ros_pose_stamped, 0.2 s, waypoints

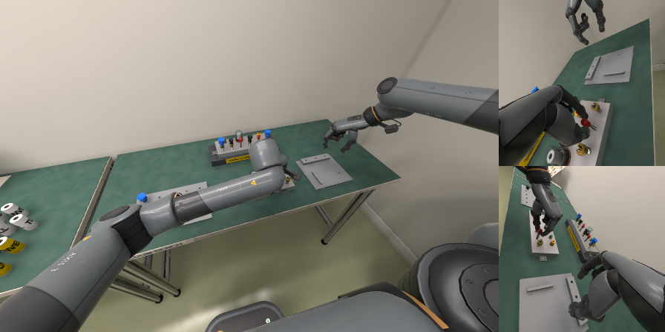R 541 -456 140, 2 3 -100, 67 74 4, 29, tips 17 15 123, 26 77 125, 6 44 75, -13 40 67. L 500 -217 70, 2 -3 -100, -77 64 -3, 3, tips 15 -33 123, 25 -61 124, 6 -45 64, -14 -43 56. Base. Head -14 45. Camera 129 -19 536, 69 -17 -71, -24 -97 0
right_pose: {position: {x: 0.5415, y: -0.4564, z: 0.1400}, orientation: {x: 0.359, y: 0.933, z: 0.019, w: 0.005}}
right_gripper: {position: 0.0289}
right_thumb: {thumb_x: 0.0167, thumb_y: 0.0152, thumb_z: 0.1232}
right_index: {index_x: 0.0263, index_y: 0.0772, index_z: 0.1245}
right_middle: {middle_x: 0.0056, middle_y: 0.0440, middle_z: 0.0745}
right_ring: {ring_x: -0.0131, ring_y: 0.0399, ring_z: 0.0666}
left_pose: {position: {x: 0.4995, y: -0.2169, z: 0.0699}, orientation: {x: -0.425, y: 0.905, z: -0.017, w: 0.004}}
left_gripper: {position: 0.0032}
left_thumb: {thumb_x: 0.0153, thumb_y: -0.0332, thumb_z: 0.1232}
left_index: {index_x: 0.0248, index_y: -0.0612, index_z: 0.1244}
left_middle: {middle_x: 0.0056, middle_y: -0.0448, middle_z: 0.0636}
left_ring: {ring_x: -0.0135, ring_y: -0.0427, ring_z: 0.0561}
base: {forward: 0.0000, left: 0.0000, turn_left: 0.000}
head: {pan: -0.239, tilt: 0.784}

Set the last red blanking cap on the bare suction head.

right_pose: {position: {x: 0.5414, y: -0.4563, z: 0.1400}, orientation: {x: 0.359, y: 0.933, z: 0.019, w: 0.005}}
right_thumb: {thumb_x: 0.0168, thumb_y: 0.0153, thumb_z: 0.1233}
right_index: {index_x: 0.0267, index_y: 0.0773, index_z: 0.1246}
right_middle: {middle_x: 0.0056, middle_y: 0.0442, middle_z: 0.0737}
right_ring: {ring_x: -0.0132, ring_y: 0.0399, ring_z: 0.0667}
left_pose: {position: {x: 0.4997, y: -0.2171, z: 0.0807}, orientation: {x: -0.425, y: 0.905, z: -0.017, w: 0.004}}
left_gripper: {position: 0.0155}
left_thumb: {thumb_x: 0.0163, thumb_y: -0.0238, thumb_z: 0.1231}
left_index: {index_x: 0.0257, index_y: -0.0685, index_z: 0.1244}
left_middle: {middle_x: 0.0056, middle_y: -0.0448, middle_z: 0.0696}
left_ring: {ring_x: -0.0136, ring_y: -0.0406, ring_z: 0.0621}
